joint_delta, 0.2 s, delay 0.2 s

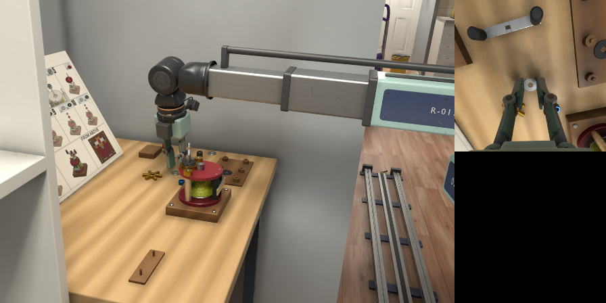R joints 11 90 142 142 -9 -91 99, 769 -171 25, -5 -15 -99, -94 34 0, 21. Torso joints 620. Base. Camera 557 847 466, 8 -93 -36, -99 -10 4

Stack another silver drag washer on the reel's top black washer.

R524495498498588518618514 B500500500
